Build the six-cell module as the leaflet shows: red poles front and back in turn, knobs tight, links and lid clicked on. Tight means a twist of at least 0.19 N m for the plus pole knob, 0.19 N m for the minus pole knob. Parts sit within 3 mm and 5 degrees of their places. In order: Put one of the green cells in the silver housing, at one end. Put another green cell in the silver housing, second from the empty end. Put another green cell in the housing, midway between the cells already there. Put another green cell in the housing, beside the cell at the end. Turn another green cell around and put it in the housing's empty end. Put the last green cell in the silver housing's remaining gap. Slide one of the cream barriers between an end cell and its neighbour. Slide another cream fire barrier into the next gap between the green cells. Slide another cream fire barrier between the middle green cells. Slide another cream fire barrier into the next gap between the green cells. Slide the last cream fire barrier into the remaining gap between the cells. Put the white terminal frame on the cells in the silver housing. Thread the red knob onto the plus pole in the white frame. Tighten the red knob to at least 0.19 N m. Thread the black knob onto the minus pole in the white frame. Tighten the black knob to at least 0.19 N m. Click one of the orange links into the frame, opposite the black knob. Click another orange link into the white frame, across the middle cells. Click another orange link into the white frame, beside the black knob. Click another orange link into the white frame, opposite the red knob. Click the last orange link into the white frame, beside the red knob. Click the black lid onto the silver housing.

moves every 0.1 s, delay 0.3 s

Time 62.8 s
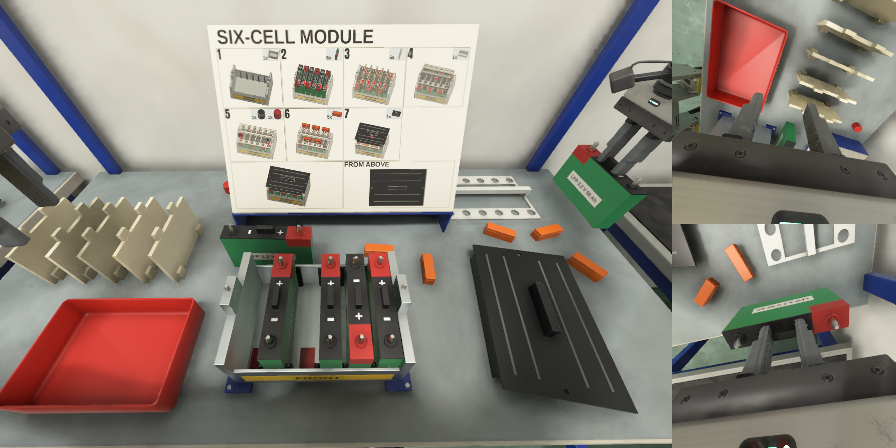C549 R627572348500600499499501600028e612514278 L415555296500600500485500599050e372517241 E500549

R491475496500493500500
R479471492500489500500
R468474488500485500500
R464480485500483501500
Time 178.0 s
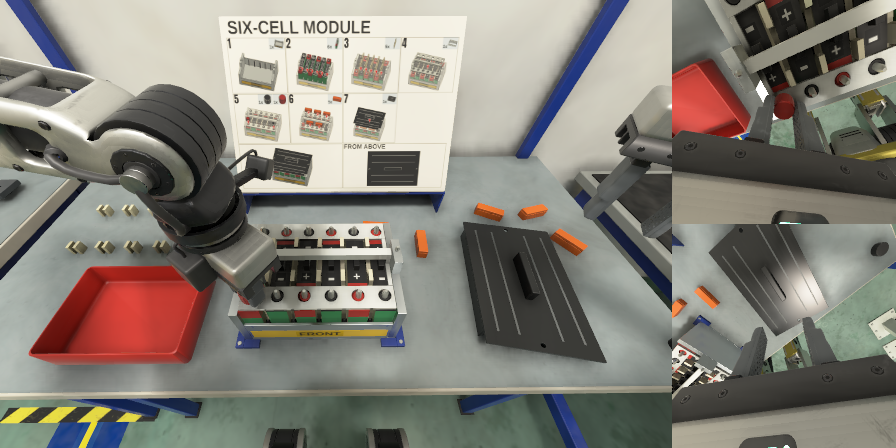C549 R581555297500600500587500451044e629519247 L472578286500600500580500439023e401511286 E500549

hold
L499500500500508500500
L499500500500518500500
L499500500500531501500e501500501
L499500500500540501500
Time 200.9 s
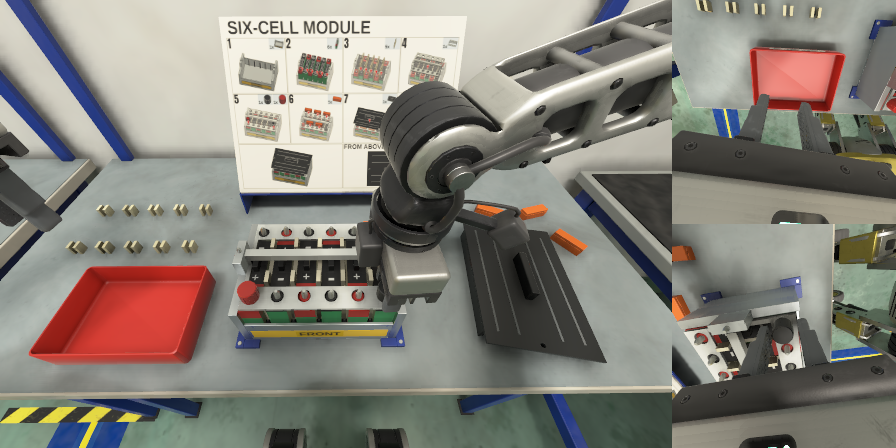C549 R517578287500600500528500404032e586503293 L415555296500600501599500484036e372521241 E500549

R500500500500446500500e501507502
R500500500500446500500
R500500500500446500500e501504501
R500500500500446500500
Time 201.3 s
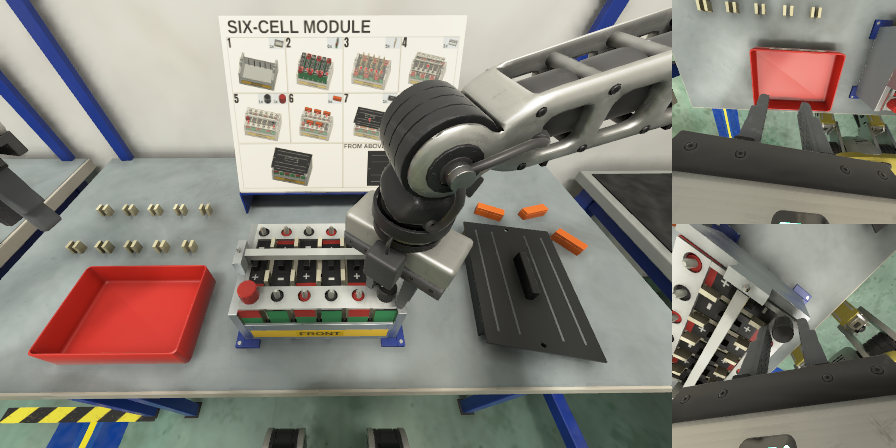C549 R517578287500600500589500455032e587506294 L415554296500600501599500484036e372520241 E500549

R500500500500445500500
R500500500500445500500
R500500500500446500500e500505501
R500500500500446500500
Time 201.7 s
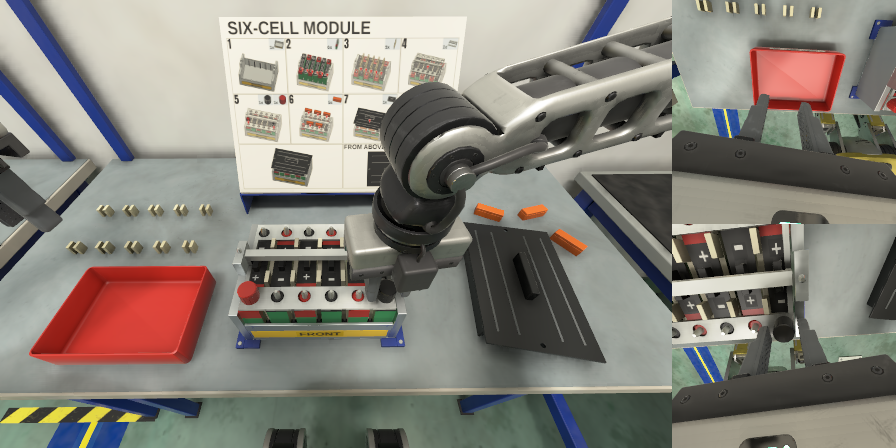C549 R517578287500600500593500536032e588509295 L415555296500600501599500484036e372521241 E500549

R500500500500448500500
R500500500500458500500e499502500
R500500500500470500500
R500500500500484500500
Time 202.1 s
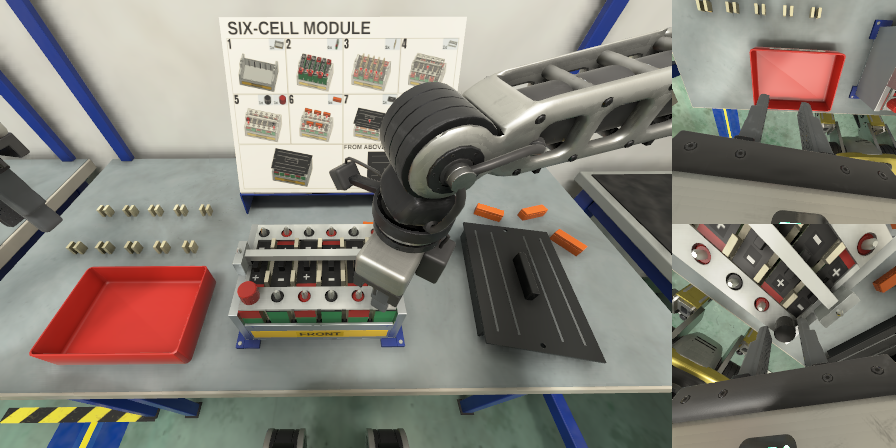C549 R517578287500600500538501593032e588512295 L415555296500600501599500484036e372521241 E500549

hold
hold
R500500500501508500467
R500500500500518500500
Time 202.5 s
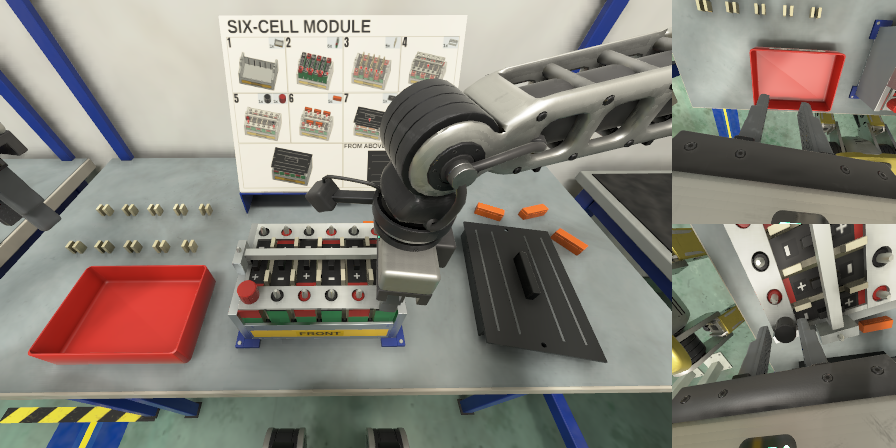C549 R517578287500600499510501599032e588512295 L415554296500600501599500484036e372520241 E500549

R500500499499533500500
R500500499500547500500e498492499
R500500499500553500500
R500500499499554500500
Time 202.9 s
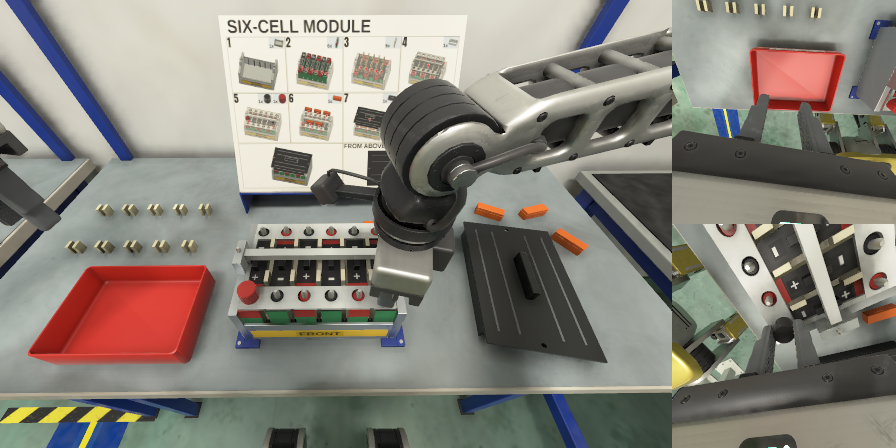C549 R517578287500600500529500596023e588512295 L415554296500600501599500484036e372520241 E500549

R500500499499554500500
R500500499500554500500e498493499
R500500499500555500500
R500500499500555500500
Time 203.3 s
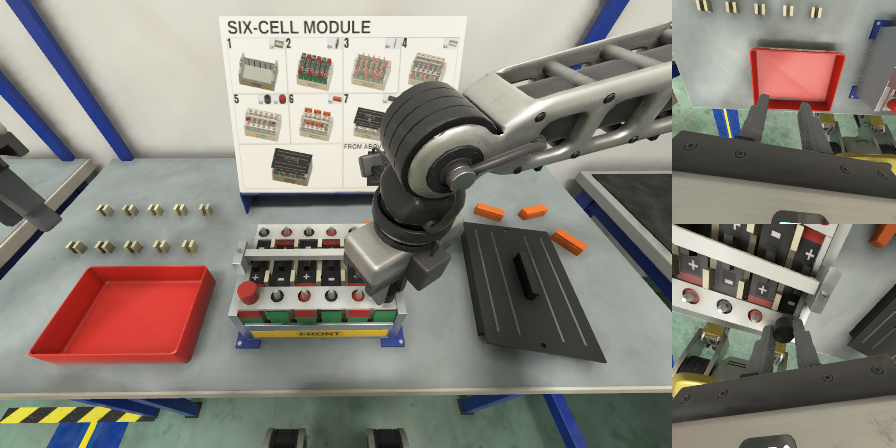C549 R517578287500600500593500536023e588509295 L415555296500600501599500484036e372520241 E500549

R500500499500554500500e499494499
R500500499500554500500
R500500499500554500500e499491498
R500500499500554500500
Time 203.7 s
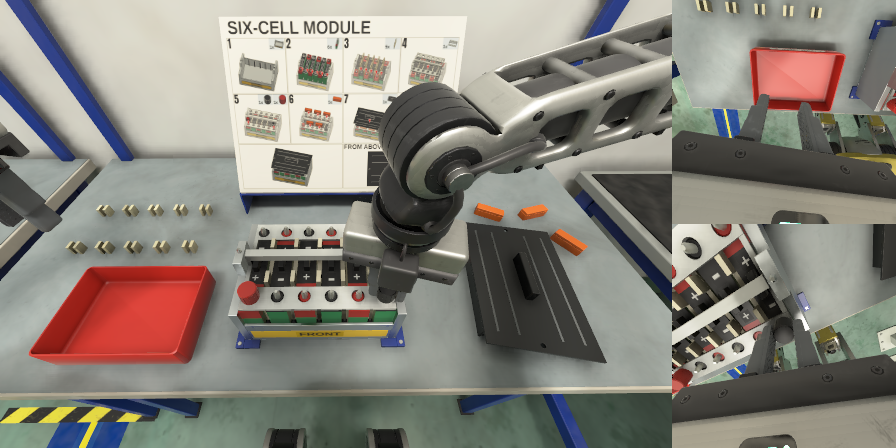C549 R517578287500600500590500455023e587507294 L415555296500600501599500484036e372521241 E500549

R500499499500554500500
R500499499500554500500e499492498
R500499499500554500500
R500499499500554500500e498490497
